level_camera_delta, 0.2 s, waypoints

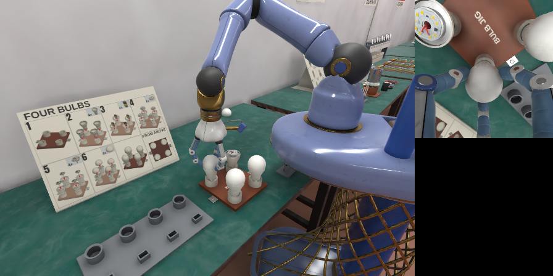R 6 397 584, 0 100 0, -45 0 -89, 48, tips 0 -32 146, 28 16 145, -28 16 146. Base. Camera 491, -1 47 88, 100 2 0

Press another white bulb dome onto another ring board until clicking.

R500499500500500500502t500498500i501500500m499501500
